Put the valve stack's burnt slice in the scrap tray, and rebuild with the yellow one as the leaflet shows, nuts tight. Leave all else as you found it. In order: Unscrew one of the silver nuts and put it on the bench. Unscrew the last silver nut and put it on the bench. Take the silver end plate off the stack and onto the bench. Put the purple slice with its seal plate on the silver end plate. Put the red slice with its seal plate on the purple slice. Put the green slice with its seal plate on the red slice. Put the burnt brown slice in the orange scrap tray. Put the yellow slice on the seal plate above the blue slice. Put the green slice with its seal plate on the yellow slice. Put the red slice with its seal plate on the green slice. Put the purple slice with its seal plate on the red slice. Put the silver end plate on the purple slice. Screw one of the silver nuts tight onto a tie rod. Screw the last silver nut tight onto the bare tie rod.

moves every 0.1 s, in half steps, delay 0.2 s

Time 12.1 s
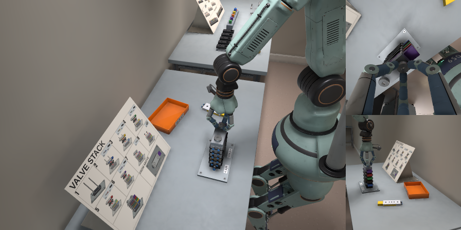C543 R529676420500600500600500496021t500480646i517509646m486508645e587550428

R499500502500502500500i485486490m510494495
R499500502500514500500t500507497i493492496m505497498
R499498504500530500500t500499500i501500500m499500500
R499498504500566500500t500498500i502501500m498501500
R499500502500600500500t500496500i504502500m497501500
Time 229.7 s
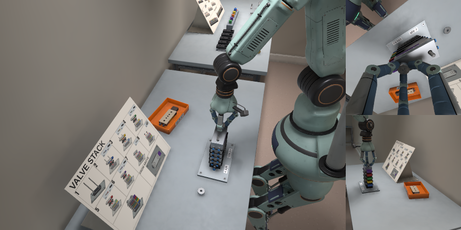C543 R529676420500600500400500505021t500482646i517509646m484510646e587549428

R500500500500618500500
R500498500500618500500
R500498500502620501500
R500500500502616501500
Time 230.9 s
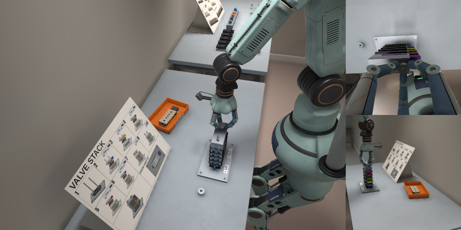C543 R529676420500600500589500545021t500482646i517509646m484509646e587549428

R502498501500504500500
hold
hold
R502498501500488500500t500511495i486494493m513492493
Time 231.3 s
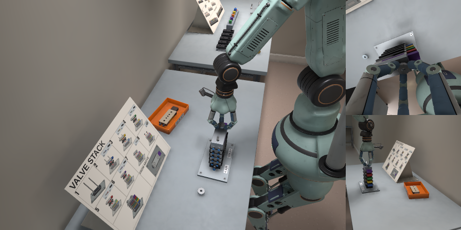C543 R529676420500600500594500534021t500482646i517509646m484509646e587549428

R502500501500470500500t500504498i495498498m505497498
R502500501500434500500t500499500i501500500m499501500
R502498501500400500500t500497500i503501500m498502500
R500500500500384500500t500496500i505502500m496503500
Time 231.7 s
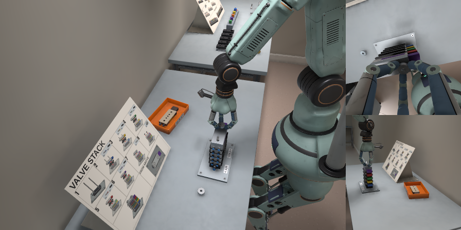C543 R529676420500600500582500557024t500480647i517510646m482509647e587549428

R500500500500382500500t500495499i505503500m496503500
R500500500500384500500t500496499i503502500m497502500
R500500500498382499500t500498500m499501500
R500500500498382499500
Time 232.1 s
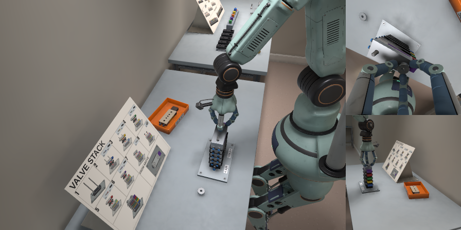C543 R529676420499600500498500600035t500475646i522513646m478512646e587549428

R500500500500382500500
R500500500500380500500
R500500500500380500500i500500501
R498500499498384499500
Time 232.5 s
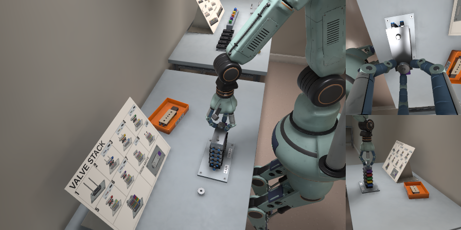C543 R529676420500600500421500562035t500474647i522513646m478513646e587549428

R500500500498380499500
R500500500500382500500
R500500500500382500500
R500500500500382500500
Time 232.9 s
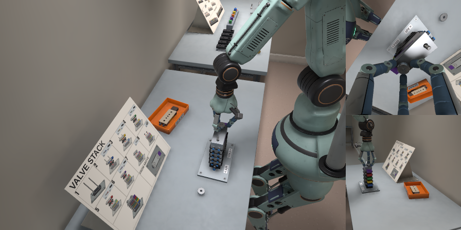C543 R529676420500600500401500489035t500474647i522513647m478513646e587549428

R500500500500382500500
R500500500500382500500
R500500500500382500500
R500500500498380499500
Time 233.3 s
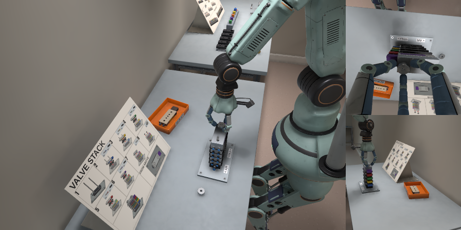C543 R529676420500600500446500416035t500474647i522513647m478513646e587549428

R500500500498382499500
R500500500500382500500
R500500500500380500500
R500500500500380500500
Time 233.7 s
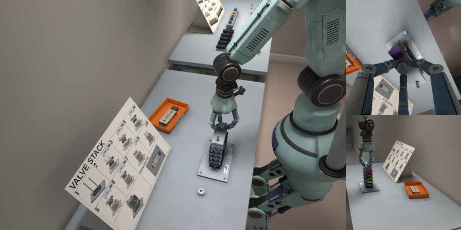C543 R529676420500600500531500405035t500474647i522513647m478513646e587549428

R500500500500382500500
R500500500500382500500
R500500500499390502500
R500500500497430501500
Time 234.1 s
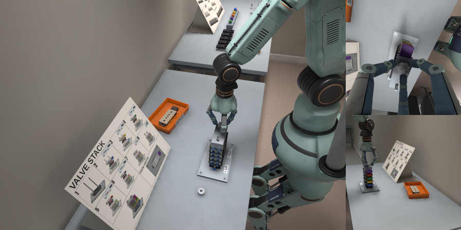C543 R529676420500600500593500464035t500474647i522513647m478513646e587550428

R500500500500474500500
hold
hold
R500500500500504500500t500505500i495497500m504498500
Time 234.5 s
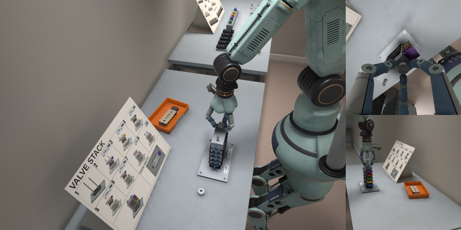C543 R529676420500600500600500495035t500474647i522513647m478513646e587549428

R500500500500506500500
R500500500500508500500t500505500i495497500m504498500
R500500500500514500500t500505500i495497499m504498500
R500500500500524500500t500503500i499499499m504498500
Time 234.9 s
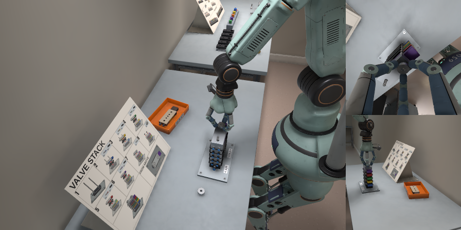C543 R529676420500600500600500491026t500479647i518511647m481511647e587549428

R500500500500538500500t500501500i498499499m500499500
R500500500500562500500t500506497i491495496m506496497
R502500501500584500500t500511495i485492493m511492494
R502500501500602500500t500512494i484492492m513492492
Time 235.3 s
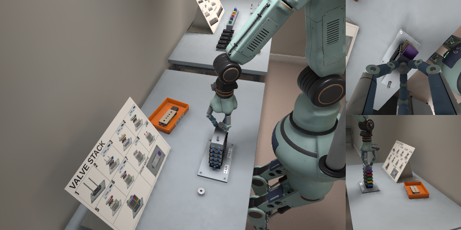C543 R529676420500600500593500462024t500480647i518510647m483510647e587549428

R500500500500610500500t500513494i484492492m514491492
R500500500500616500500t500514493i483491491m516490491
R500498500500620500500t500514493i482491490m516489491
R500498500500618500500
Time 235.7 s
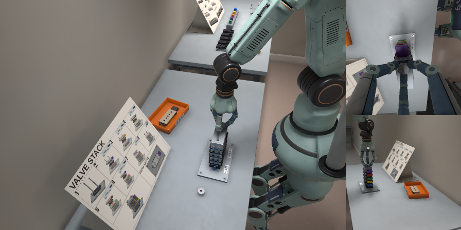C543 R529676420499600500537500407022t500481646i516509647m484510646e587549428

R500498500501618498500
R500498500501616498500
R500498500502616501500
R500498500502618501500
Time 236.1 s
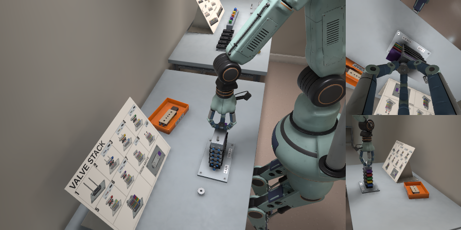C543 R529676420500600500451500413022t500481646i516509646m484511646e587550428

R500498500500618500500m515487490
R500498500500618500500
R500498500500618500500
R500498500500616500500
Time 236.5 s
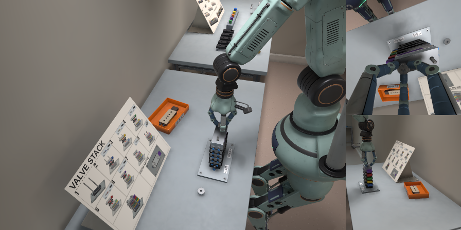C543 R529676420500600500400500493022t500481646i516509646m484510646e587550428

R499498502502620501500
R502498501502616501500
R502498501500616500500
R502498501500616500500
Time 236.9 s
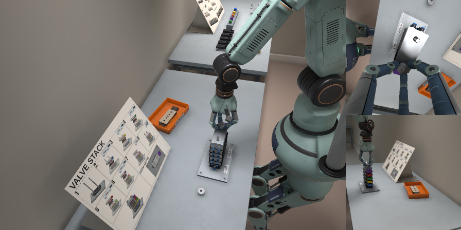C543 R529676420500600500424499565022t500481646i516508646m484510646e587550428

R502498501500620500500
R502498501500618500500i482493491m515487491
R502498501500620500500
R502498501503616499500
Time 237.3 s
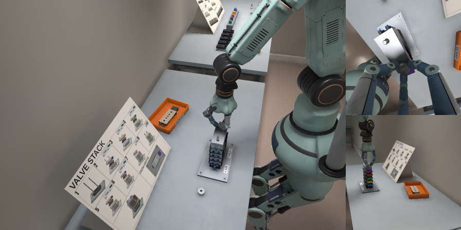C543 R529676420499600500502500600022t500481646i516508646m484510646e587550428

R502498501503618499500
R503500499500620500500
R503498499500610500500
R503498499500568500500m515486490
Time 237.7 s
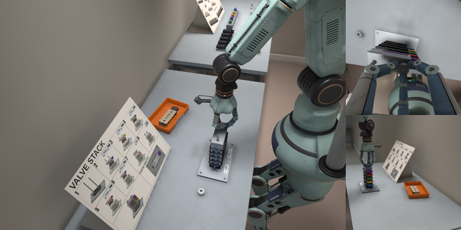C543 R529676420500600500578500562022t500481646i516509646m484510646e587550428

hold
R501498498500504500500
hold
hold
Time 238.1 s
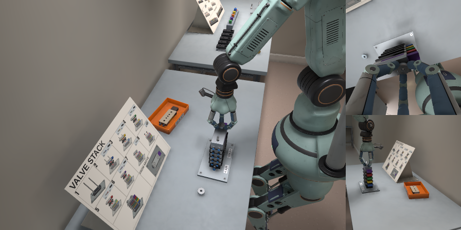C543 R529676420499600500593501535022t500481646i515509646m483509646e587550428

R501498498500488500500t500511495i487494494m512490493
R501498498500470500500t500504499i495498498m504497498
R501498498500434500500t500499500i501500500m499501500
R501500498500400500500t500497500i503501500m498502500
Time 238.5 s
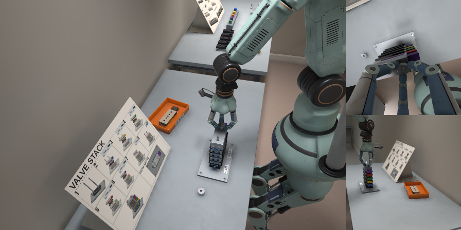C543 R529676420500600500590500544023t500481646i515511647m482509646e587550428

R500500500500384500500t500495500i504501500m496504500
R500500500498380499500i503500499
R500500500498382499500i503501500
R500500500500380500500i503501500
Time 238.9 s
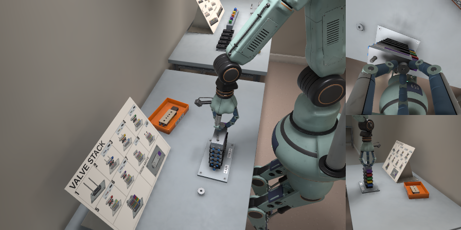C543 R529676420500600500530500595031t500476647i519512647m479512646e587550428

R500500500500382500500
R500500500500380500500
R500500500498382499500
R500500500498380499500t500499500
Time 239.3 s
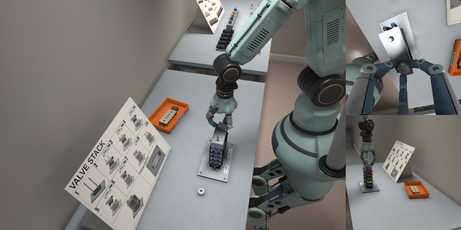C543 R529676420500600500445499584034t500475647i522513647m478512646e587550428

R500500500500380500500
R500500500500384500500
R500500500500382500500
R500500500498382499500
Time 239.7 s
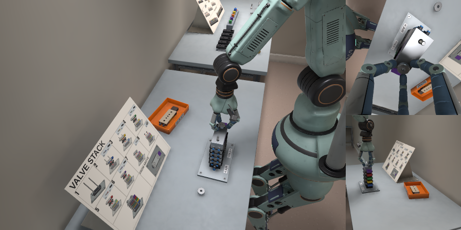C543 R529676420500600500401500511035t500474647i522513647m478512646e587550428

R500500500498382499500
R500500500500382500500
R500500500500382500500
R500500500500380500500
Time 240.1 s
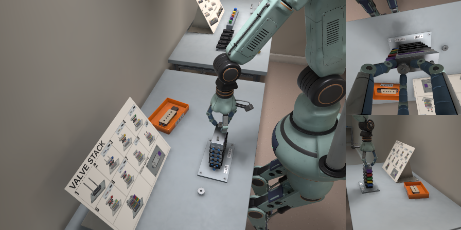C543 R529676420500600500429500430035t500474647i522513647m478512646e587550428

R500500500500382500500
R500500500500382500500
R500500500500380500500
R500500500500382500500
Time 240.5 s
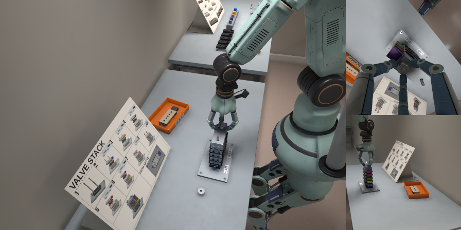C543 R529676420500600500510500400035t500474647i522513647m478512646e587550428

R500500500498382499500
R500500500498382499500
R500500500500382500500
R500500500499390502500
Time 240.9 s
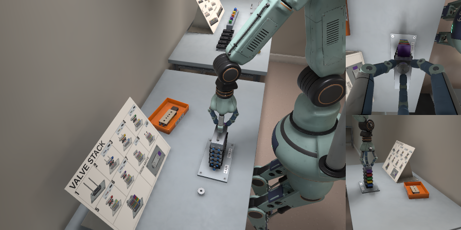C543 R529676420500600500583500445035t500474647i522513647m478512646e586550428

R500500500500430500500
R500500500500476500500
R500500500
hold
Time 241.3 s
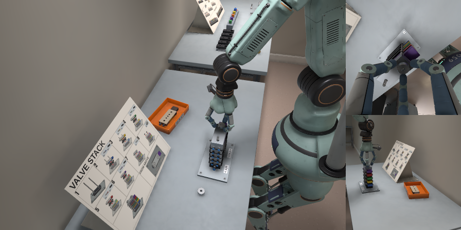C543 R529676420500600500600500495035t500474647i522513647m478512646e587550428

Rt500505500i495497500m504498500
R500500500500502500500
R500500500500504500500t500505500m504498500
R500500500500508500500t500505500i495497500m504498500
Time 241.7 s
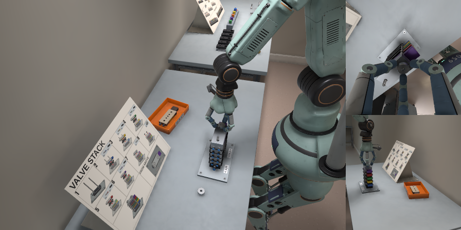C543 R529676420500600500600500494029t500478647i519511647m480511647e587550428

R500500500500514500500t500501500i495497500m504498500
R500500500500526500500i500499499m504498500
R500500500500538500500t500507497i493496496m506496497
R500500500500562500500t500513494i486493492m512492493
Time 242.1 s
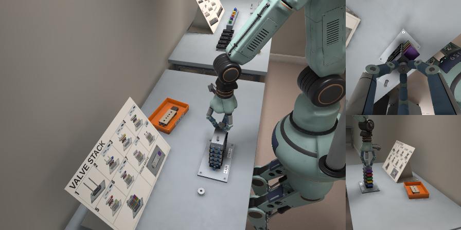C543 R529676420500600500598500483025t500479647i517510648m483510647e587550428

R500500500500584500500t500515493i483492491m514490491
R500500500500602500500i483492491m514489491
R500500500500612500500t500515493i482491490m515488490
R500498500500616500500
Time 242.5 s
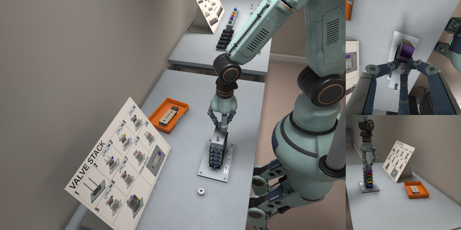C543 R529676420500600500572500431022t500481646i516509646m485511646e587550428

R500498500501618498500m515487490
R500500500501620498500
R500498500502618501500
R500498500502616501500
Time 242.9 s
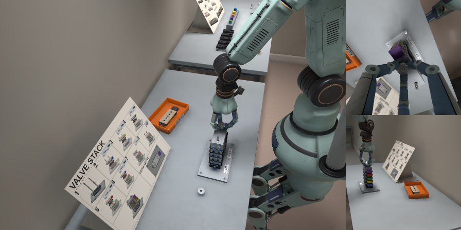C543 R529676420500600500493500400021t500481646i516509646m484510646e586550428

R500500500500616500500
R499498502500620500500
R501498503500618500500
R502500501500616500500i482492491m514486490
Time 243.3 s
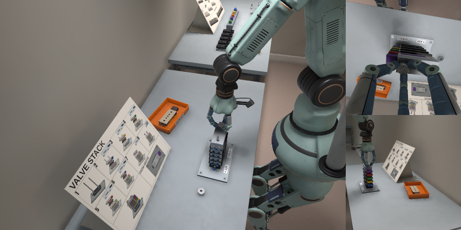C543 R529676420500600500418500442021t500481646i516509646m484510646e587550428

R502498501500618500500
R502498501500620500500
R502500501500618500500
R502498501500620500500
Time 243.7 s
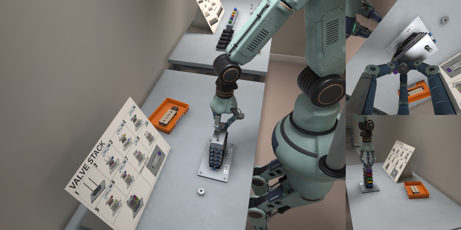C543 R529676420499600500403499525021t500481646i515510646m484510646e587550428

R502498501500620500500
R502500501500618500500
R502498501501616498500
R502498501501616498500
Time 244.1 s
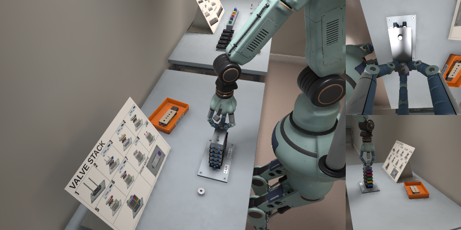C543 R529676420499600500459500591021t500481646i515510646m483510646e587550428

R503500499502618501500
R503498499502620501500i484491491m516486489
R503498499500618500500
R503500499500618500500
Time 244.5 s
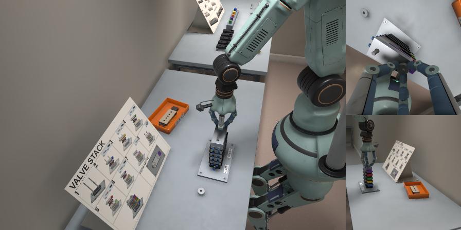C543 R529676420500600500543500590021t500481646i515509646m484510646e586550428

R501498498500610500500
R501498498500568500500
R501498498500526500500
hold
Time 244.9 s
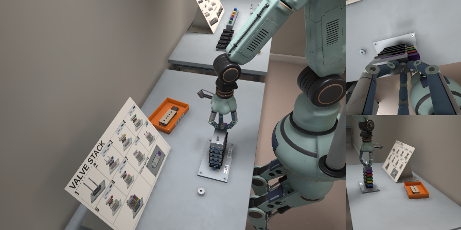C543 R529676420500600500593500538021t500481646i515509646m484510646e587550428

Rm515485490
R501498498500498500500t500511496i487494494m512490493
R501498498500488500500t500504499i496498498m504496498
R501498498500472500500t500499500i501500500m499501500
R500500500500434500500t500497500i503501500m497502500
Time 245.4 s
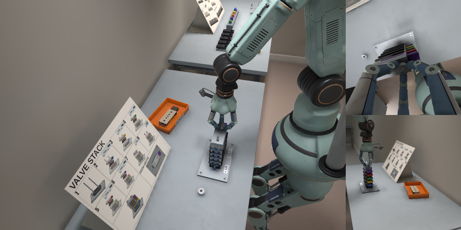C543 R529676420500600500592500539022t500480647i516509647m484510646e587550428

R500500500500400500500t500495500i504502500m496503500
R500500500500384500500t500496500
R500500500498382499500t500498500i503502500m498501500
R500500500498382499500t500500499m499500500
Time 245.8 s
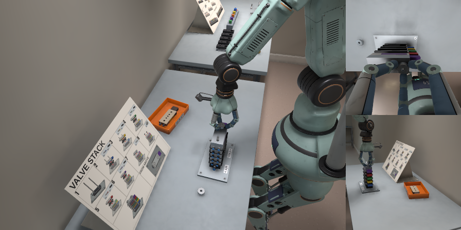C543 R529676420499600500560500580030t500476647i519511647m481512646e587550428

R500500500500382500500m499500500
R500500500500380500500
R500500500500382500500t500499500
R500500500498382499500m499500500
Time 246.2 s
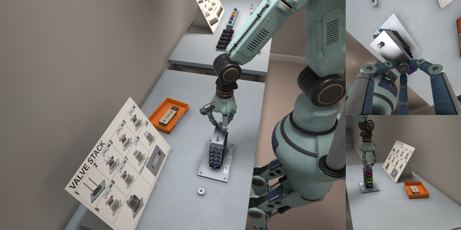C543 R529676420500600500475500597033t500475646i521512647m479512646e587550428

R500500500498382499500
R498500499500380500500
R500500500500382500500
R500500500500384500500
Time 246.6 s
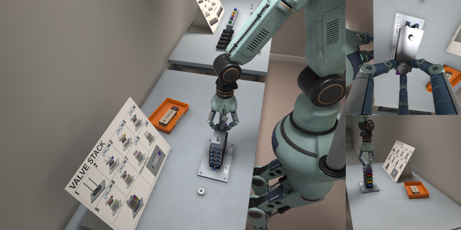C543 R529676420500600500409500542035t500474646i522513647m478512646e587550428

R500500500498382499500
R500500500498382499500
R500500500500380500500
R500500500500382500500
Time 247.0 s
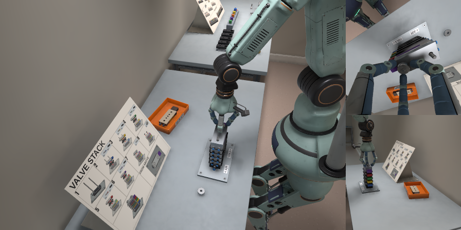C543 R529676420500600500410500457035t500474646i522513647m478512646e587550428

R500500500500382500500
R500500500500380500500
R500500500500380500500
R500500500500384500500
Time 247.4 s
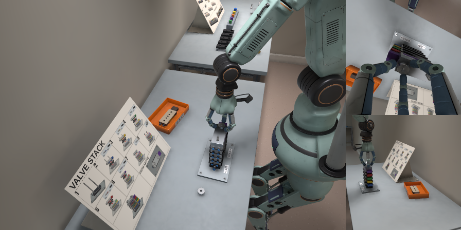C543 R529676420500600500477500403035t500474646i522513647m478512646e587550428

R500500500500382500500
R500500500498382499500
R500500500498382499500
R500500500500380500500
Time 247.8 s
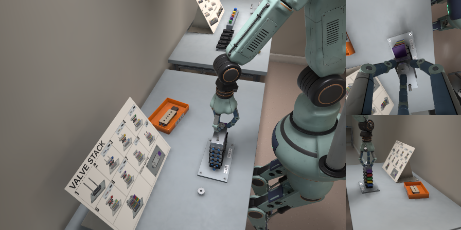C543 R529676420500600500569500427035t500474646i522513647m478512646e586550428

R500500500499392502500
R500500500500432500500
R500500500500474500500
hold
